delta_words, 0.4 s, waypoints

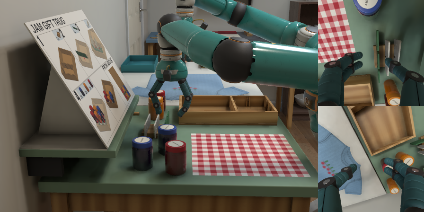R 85 251 1365, 0 100 0, -43 0 -90, 59, tips 0 -40 146, 12 37 147, -12 37 147. L 32 344 1082, 1 100 0, -97 1 24, 48, tips 0 40 146, 12 -26 147, -12 -26 147. Base. Camera 427, 0 29 96, 100 1 0

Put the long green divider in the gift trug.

R right 0 tipaway 0 close 1t500500499i500501500m500501500 L left 9 down 5 away 20 ccw 7 tipleft 1 close 32t500479499i500514499m500514499 B500500500
